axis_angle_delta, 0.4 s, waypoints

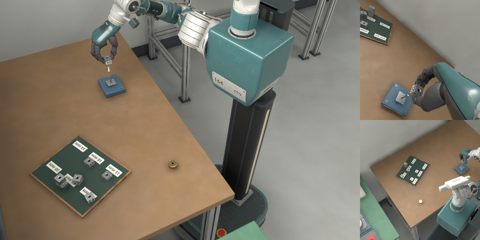R 240 -442 152, 1 0 -100, 95 -30 1, 19, tips 16 29 124, 23 63 125, 7 63 125, -10 43 56, -22 41 51. Base. Camera 824 502 975, -49 -48 -73, -71 71 1

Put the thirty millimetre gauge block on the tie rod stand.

position: -0.1 -0.3 -0.8; rotation: -0.25 -0.38 0.89 0.7; gripper: 0.4; thumb: 0.1 1.5 -0.4; index: -0.1 -0.9 -0.3; middle: -0.1 -0.8 -0.3; ring: 0.0 0.0 0.0; little: 0.0 0.0 0.0
base: 0.0 0.0 0.0
